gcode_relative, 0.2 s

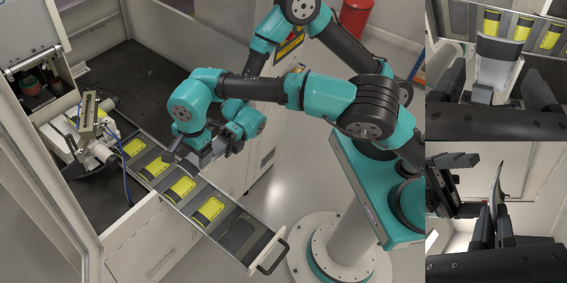R 660 -30 315, 77 62 13, 16 0 -99, 8. L 717 -1 358, 0 0 -100, 62 -78 0, 78. Camera 761 580 1098, -11 -63 -77, -99 17 0

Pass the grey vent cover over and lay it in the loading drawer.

T1 G91 G1 X0.0 Y0.0 Z0.0 A0.0 B0.0 C0.0 S6.7
T2 G91 G1 X-3.6 Y-3.0 Z-9.6 A0.0 B-0.2 C0.0 S76.6
